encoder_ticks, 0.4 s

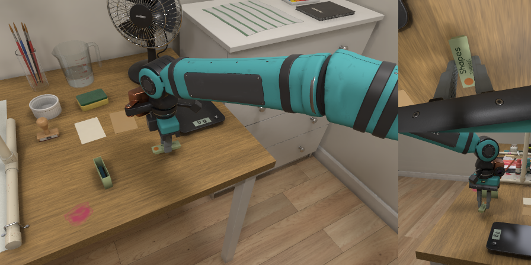R joints -24 23 87 0 70 -61, 800 337 46, 0 0 -100, -100 8 0, 23. Camera 273 521 611, 64 -35 -68, -46 -89 3
1769,2313,3033,2049,2841,1352,23

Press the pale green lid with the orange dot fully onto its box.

1726,2333,2951,2048,2904,1713,17
